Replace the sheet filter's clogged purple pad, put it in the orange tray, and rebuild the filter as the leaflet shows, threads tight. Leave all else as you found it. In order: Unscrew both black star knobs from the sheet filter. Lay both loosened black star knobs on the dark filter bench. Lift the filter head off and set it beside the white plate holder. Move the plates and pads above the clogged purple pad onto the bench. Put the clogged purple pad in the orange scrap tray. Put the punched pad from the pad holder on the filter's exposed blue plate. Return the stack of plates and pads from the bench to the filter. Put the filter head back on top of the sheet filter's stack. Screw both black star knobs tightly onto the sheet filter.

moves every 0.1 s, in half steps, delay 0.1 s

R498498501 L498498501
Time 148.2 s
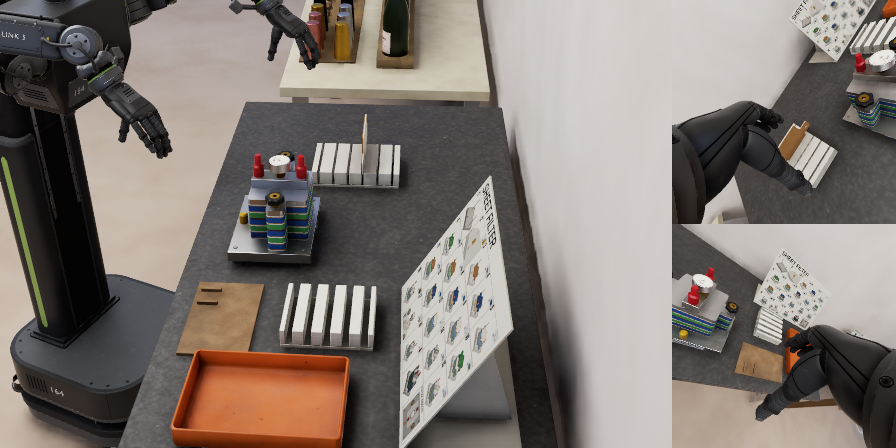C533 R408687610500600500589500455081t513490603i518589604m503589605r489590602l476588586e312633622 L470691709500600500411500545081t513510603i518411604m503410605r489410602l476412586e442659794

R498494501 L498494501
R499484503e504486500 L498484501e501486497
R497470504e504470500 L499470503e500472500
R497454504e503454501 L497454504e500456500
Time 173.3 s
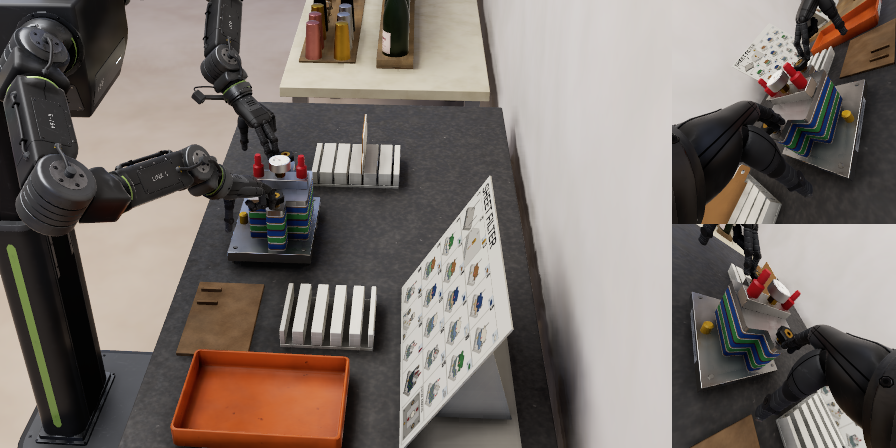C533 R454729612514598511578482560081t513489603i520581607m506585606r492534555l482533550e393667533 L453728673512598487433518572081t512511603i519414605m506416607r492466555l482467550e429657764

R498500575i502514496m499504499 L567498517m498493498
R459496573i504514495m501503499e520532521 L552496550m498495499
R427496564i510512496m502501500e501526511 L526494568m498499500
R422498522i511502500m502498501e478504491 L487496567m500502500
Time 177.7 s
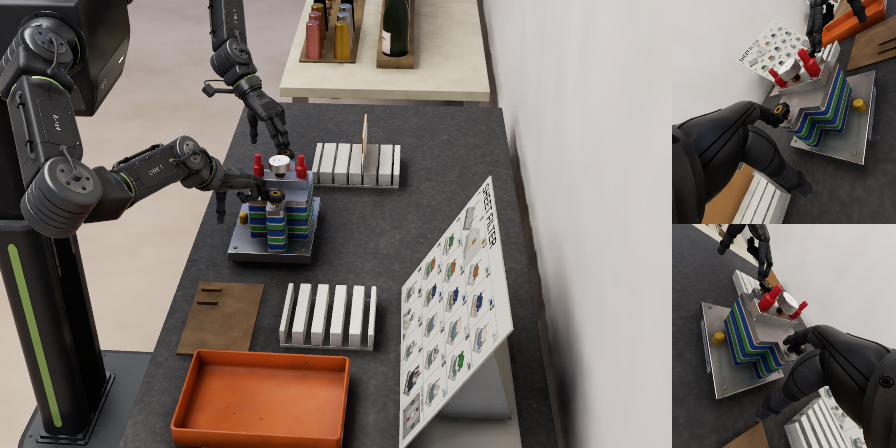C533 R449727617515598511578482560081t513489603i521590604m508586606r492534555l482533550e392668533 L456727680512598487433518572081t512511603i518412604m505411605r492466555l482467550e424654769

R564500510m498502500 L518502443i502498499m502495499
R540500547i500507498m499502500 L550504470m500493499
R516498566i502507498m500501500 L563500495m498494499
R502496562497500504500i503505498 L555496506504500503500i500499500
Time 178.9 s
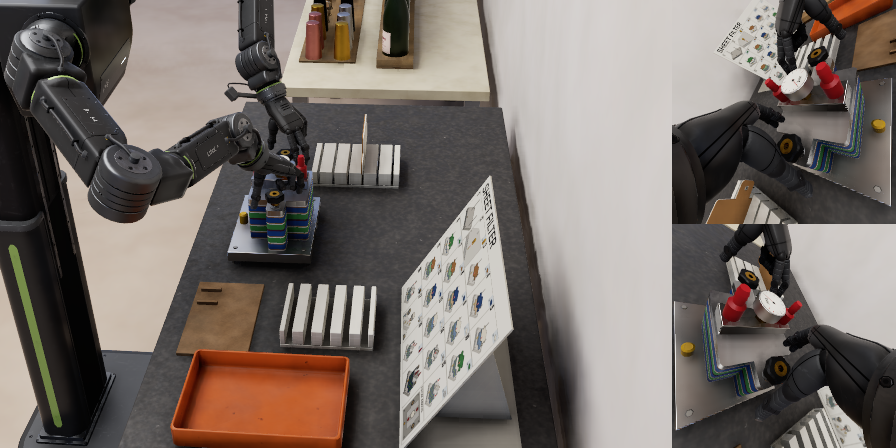C533 R465726625500600501580499560081t513489603i520589604m505590605r492534555l482533550e413668544 L468725667500600500432500573081t512511603i520411604m505410605r492466555l482467550e443645750

hold
Rt500505501i500491501m500494500 Lt500495501i500509501m500507500
Rt500511501i500485501m500488500 Lt500489501i500515501m500512500
Rt500511501i500486501m500488500 Lt500489501i500514500m500513500
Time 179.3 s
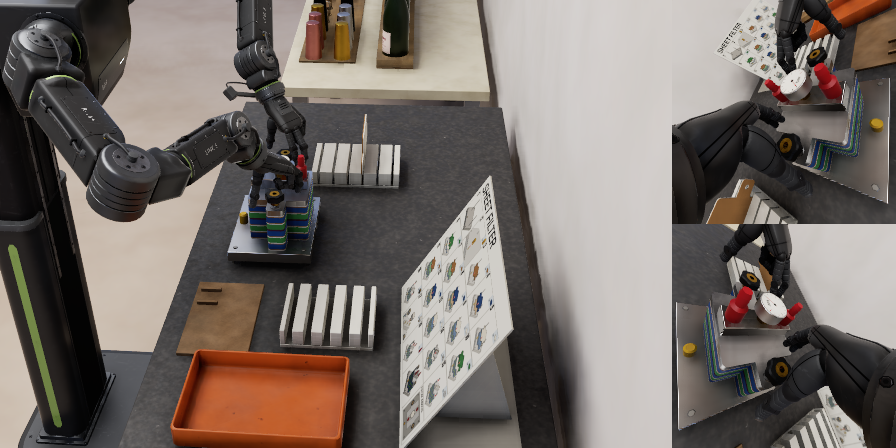C533 R464725625500600501580499560081t513490603i520589604m505590605r492534555l482533550e413668544 L467725667500600500432500573081t513511603i520411604m505410605r492466555l482467550e443645750

Rt500513500i500488500m500488500 Lt500487500i500512500m500513500
Rt500511500i500495500m500489500 Lt500488500i500506500m500511500
Rt500505500i500496500m500495500 Lt500494500i500504500m500505500
Ri500499500 L500500500i500501500m500500501
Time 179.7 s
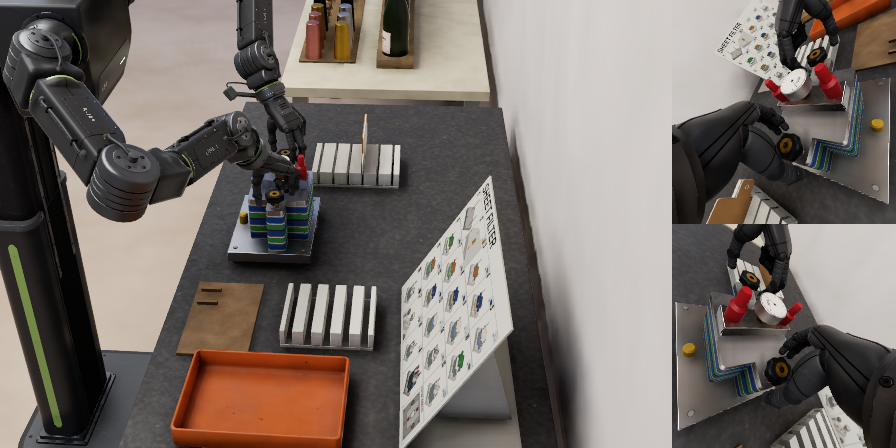C533 R464725625500600501580499560053t513506605i520570605m505573605r492534555l482533550e413668544 L467725667500600500432500573053t513494604i520430605m505428605r492466555l482467550e443645750

Rt500509500i500495500m500497500l500500499 Lt500492500i500505500m500503500r500500499l500500499
Rt500502500i500499500m500498500l500501500 Lt500498500i500501500m500502500r500499500l501500500
Rt500507500i500496500m500496500l500500499 Lt500493500i500503500m500504499r500500499l500500499
Rt500498500i500501500m500499500l500500501 Lt500502500i500498500m500501500r500500501l500500501
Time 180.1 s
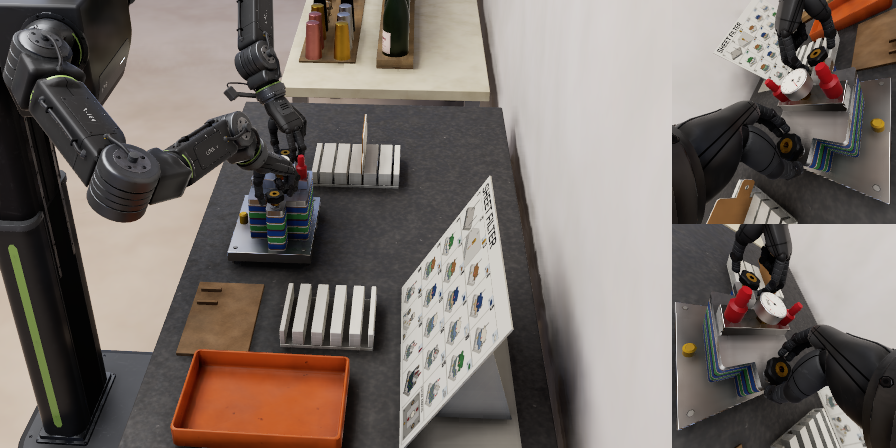C533 R464725625500600501580499560043t513512605i520567605m505569605r492534555l482533550e413668544 L468725667500600500432500573043t513488605i520433605m505431605r492466555l482467550e443645750

Lm500499500
Ri500502500m500501500 Lm500499500
Lm500499500
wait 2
Rt500505500i500495500m500495500 Lt500495500i500505500m500505500
hold
Rt500505500i500495500m500495500 Lt500495500i500505500m500505500
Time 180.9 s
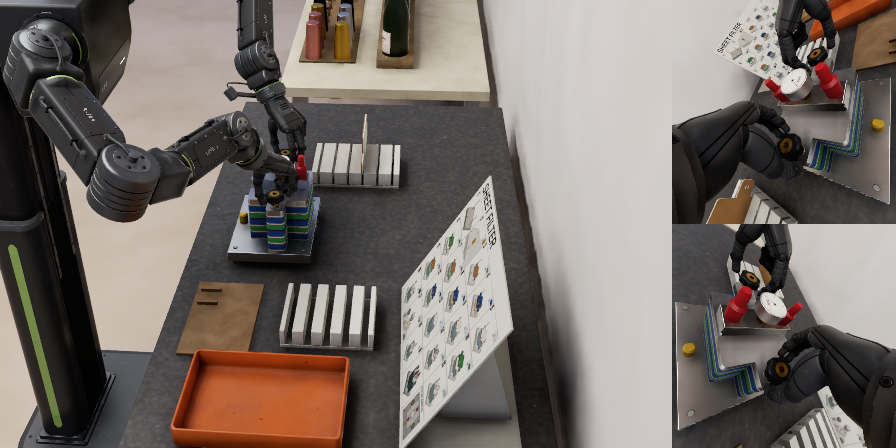C533 R464725625500600501580499560041t513512605i520566605m505566605r492534555l482533550e413668544 L468725667500600500432500573041t513488605i520434605m505434605r492466556l482467551e443645750

Rt500505500i500495500m500495500 Lt500496500i500505500m500505500
Rt500504500i500495500m500495500 Lt500496500i500505500m500505500
Rt500505500i500495500m500495500 Lt500496500i500505500m500505500
Rt499500500i500495500m501500500 Lt500496500i500505500m500499500
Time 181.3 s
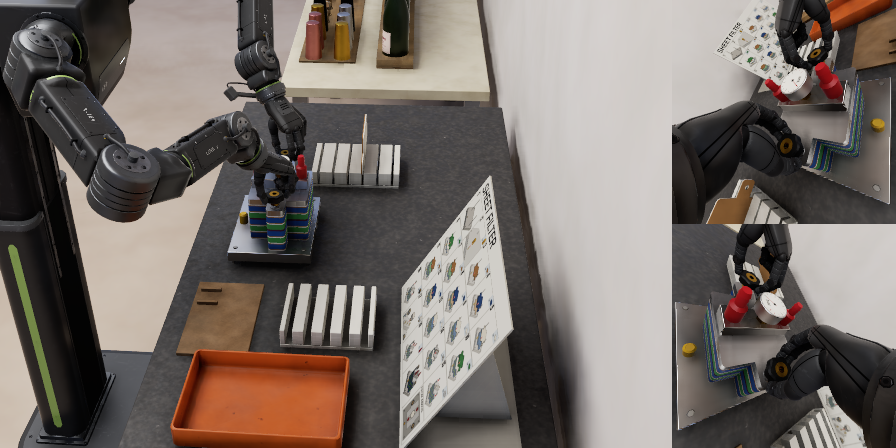C533 R464725625500600501580499560031t513517605i520560605m505561605r492534555l482533550e413668544 L468725667500600500432500573031t513483605i520440605m505439605r492466556l482467551e443645750

Rt500502500i500499500m500499500 Lt500501500i500505500
Rt500509498i499496499m500496499l500500499 Lt500493499i499502500m500504499r500500499l500500499
Rt501516496i499494498m500492497r500500497l501500498 Lt501487497i499505498m500508498r500500497l501500498
Rt501514497m500493498 Lt501489498i499504499m500506499
